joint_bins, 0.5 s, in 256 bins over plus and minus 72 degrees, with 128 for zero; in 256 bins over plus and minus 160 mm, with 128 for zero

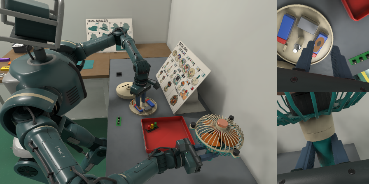R joints 92 56 -121 100 -38 -47 -46, 642 -280 127, 99 13 1, 13 -99 -1, 29. L joints 103 27 -104 106 99 -79 29, 419 73 79, 0 0 -100, -73 -69 0, 32. Torso joints 305. Base. Camera 332 -642 673, 8 80 -59, 100 -10 1

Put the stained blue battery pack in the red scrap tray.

128 128 128 128 128 128 128 0 127 137 129 136 125 127 102 75 128 128 128 128
